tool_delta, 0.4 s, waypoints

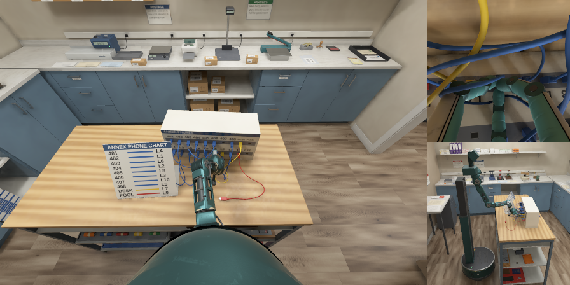R 2 754 526, -2 59 81, -84 -45 31, 5, tips 0 -12 153, 4 3 149, -13 8 152. Base. Head 0 50. Camera 828, 0 77 64, 100 0 0

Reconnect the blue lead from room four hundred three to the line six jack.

R500500502500500500517t500501499i524513509m500500500 B500500500 E502500
